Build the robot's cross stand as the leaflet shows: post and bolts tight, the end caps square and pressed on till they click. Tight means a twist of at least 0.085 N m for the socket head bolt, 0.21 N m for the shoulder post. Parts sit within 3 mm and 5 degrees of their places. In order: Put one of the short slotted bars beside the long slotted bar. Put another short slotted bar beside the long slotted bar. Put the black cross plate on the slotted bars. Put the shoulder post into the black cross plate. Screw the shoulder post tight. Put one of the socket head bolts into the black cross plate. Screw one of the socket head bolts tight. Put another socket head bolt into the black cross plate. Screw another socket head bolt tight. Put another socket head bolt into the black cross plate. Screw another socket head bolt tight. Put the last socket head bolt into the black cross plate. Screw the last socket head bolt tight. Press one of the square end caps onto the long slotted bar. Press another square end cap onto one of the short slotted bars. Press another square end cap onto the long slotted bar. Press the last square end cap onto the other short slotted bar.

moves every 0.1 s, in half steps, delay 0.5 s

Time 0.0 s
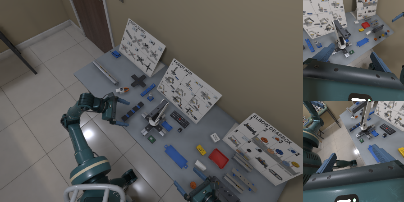C563 R551711256449554567585521548110e572736168 L480699327579561500503496400110e396728327

hold
R500496500 L500496500
R500486500e500486500 L500486500e500486500
R500472500e500470500 L500470500e500470500
R500456500e500458500 L500456500e500458500
R500448500e500450502 L500448500e500448502
R500444500e502448504 L500446500e500446502
R500454500e500456502 L500454500e500456502
R500460500e500460500 L500460500e500460500
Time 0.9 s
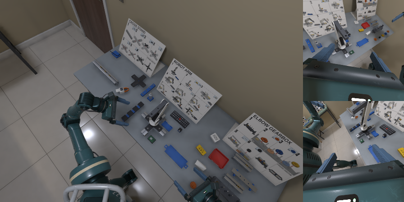C563 R551708256449554567585521548110e572735168 L480697327579561500503496400110e396727327

R500460500e500460498 L500460500e500460500
R500458500e500458500 L500460500e500460500
R500460500e500460500 L500458500e500460500
R500462500e500462500 L500460500e500462500
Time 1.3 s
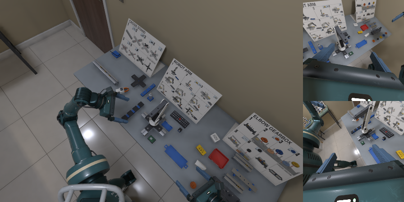C563 R551698256449554567585521548110e572725169 L479686327579561500503496400110e396716327

R500462500e500462500 L500462500e500462500
R500460500e500460500 L500462500e500462500
R500462500e500460498 L500462500e500462500
R500468500e498466496 L500468500e498468498
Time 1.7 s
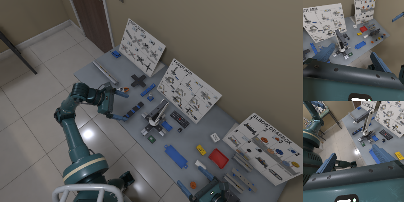C563 R551689256449554567585521548110e572716169 L480678327579561500503496400110e397708327

R500482500e498478496 L500480500e498480496
L500494500
hold
hold
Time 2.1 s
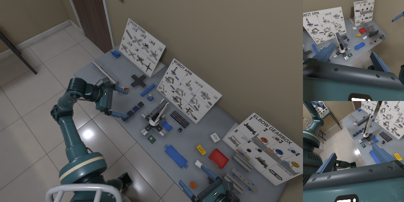C563 R551681256449554567585521548110e572708169 L480670327579561500503496400110e397700327

hold
hold
hold
Le511506505
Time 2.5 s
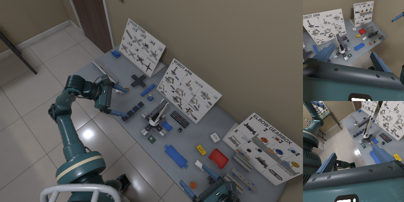C563 R551678256449554567585521548110e572703168 L479666327579561500503496400110e396695327

L498500500e519510508
L498498502e521512510
L498500502500498500500e519512508
Le521512508
L498500500e525512510
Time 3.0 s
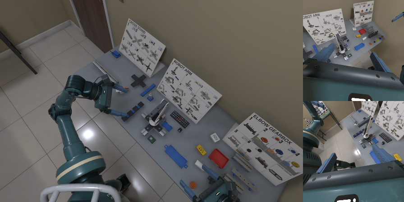C563 R551678256449554567585521548110e572703168 L480666327579561500503496400110e396695327

Le529512511
Le529514511
L498500500e533512511
Le535514511
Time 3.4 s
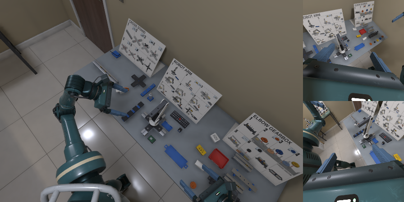C563 R551678256449554567585521548110e572703168 L479666327579561500503496400110e400698329

L498500502e537514511
Le527508508
hold
hold
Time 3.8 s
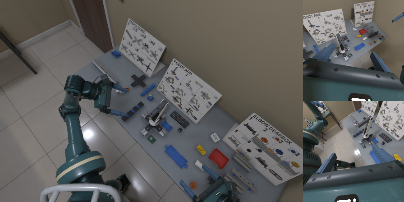C563 R551678256449554567585521548110e572703168 L480666327579561500502496400110e406700331

hold
R509498509498514498460 L519516490500502502460e488500495
R520496518494530499460 L538534480503506506460e483502493
R528496522492540497460 L557556469505510510460e485500493
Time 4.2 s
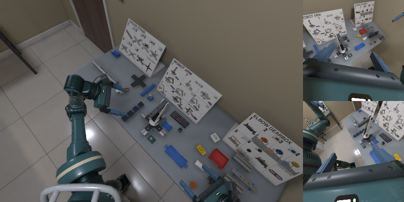C563 R551678256449554567585521548110e572703168 L479666327579561500502496400110e413703333

R532496523490544497462 L571568461507514511464e490496497
R532496525490546497500 L581576459507514513500e494484503
R532494525489546495500 L581576459507514513500e501472508
R530496521491542495500 L573568463505514512500e499458510
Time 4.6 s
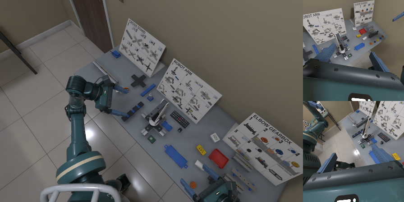C563 R552678257454555570588521542103e572703168 L482668326579562499501497400100e412703332

R526496518492536497500 L561562468505512510500e511464511
R524496518492536497500 L562560470505510510500e554510519
R528496520492540497500 L571566463505512510500
R532496521490544497500 L581574459503516512500
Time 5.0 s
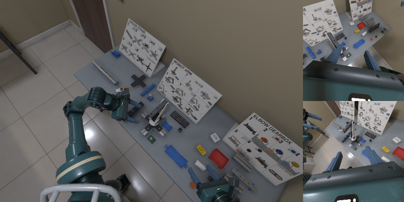C563 R558677262478561576597521511067e573697167 L497682318572569495492501400064e409701332

R534494521490546497500 L580578457505516512500
R532494519489546495500 L578580457505516512500
R530496517489546495500 L576580457505516512500
R532496517489546495500 L576580457505516512500
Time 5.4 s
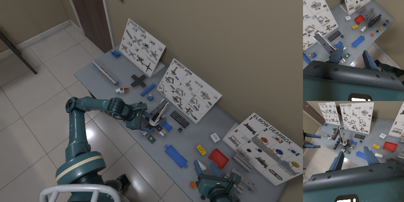C563 R564676266501566575597518483060e574691170 L511696310566575492483504402060e414697335

R532496517490546497500 L576580457505516512500
R530494517490546497500 L576582457503516512500
R528494516489546495500 L574582457503516510500
R525494514489544495500e478452544 L574582457503516510500
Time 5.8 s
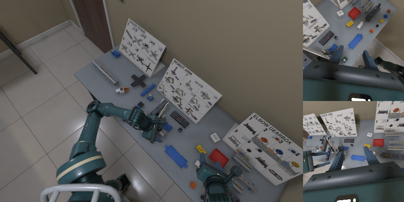C563 R571675270527571565586513451060e574683177 L527712301558581487471505405060e436708336

R521494512492538497500e479448532 L574584457503516510500
R517496509494528497500e482456522 L574584457503518510500
R508498503498514498500 L572584457501518510500
L572580457501516510500
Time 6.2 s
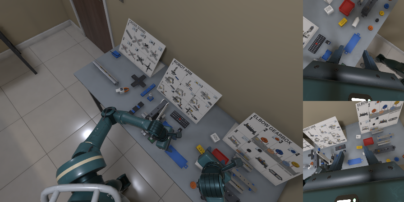C563 R577674274547575547565506425060e571674186 L543728291549586483459505409060e454716330

L571578459503516510500
R500500500 L563570464503514508500
L548554474501510506500
L531536485500506504500
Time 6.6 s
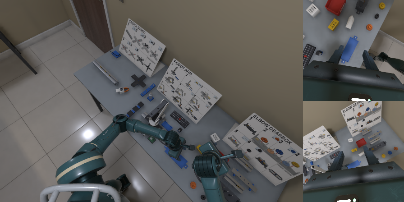C563 R581673276559575530545500411060e567665194 L559745281539589479447504415060e469721322

L516518495
hold
hold
hold
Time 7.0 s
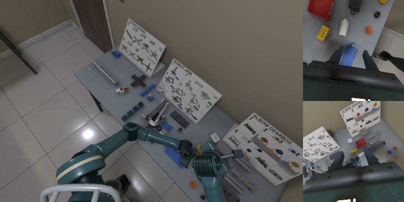C563 R581673276559575530545500411060e566664194 L572760272530592477438501422060e483722311

hold
B501499500
B506495499
B515489497
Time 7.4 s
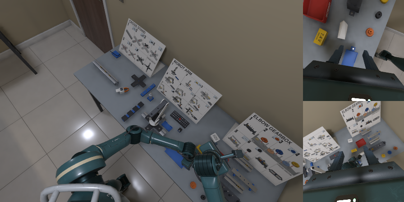C563 R581673276559575530545500411060e566664194 L575763271529593476436500423060e487722307

B524482496
B532475494
B538470493
B543467492
B546465492
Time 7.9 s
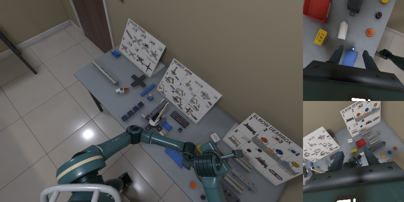C563 R582672276559575530545500411060e567664194 L576763271529593476436500423060e488722307

B547464492
B546464492
B543466493
B538470493
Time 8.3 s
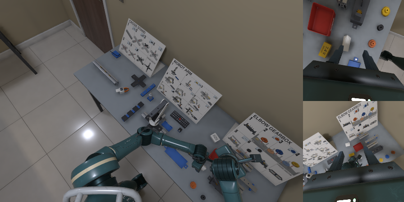C563 R598673272560575529543500410060e583664191 L593763267529593476435500424060e505722304

B532475494
B525481495
B517487497
B508494499
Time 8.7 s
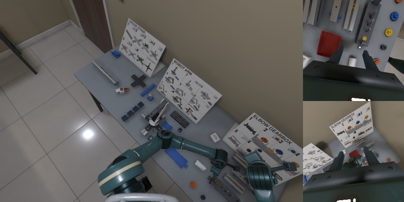C563 R624673266560575527541500409060e606664185 L618763261528593475433500426060e531722300

hold
hold
hold
hold
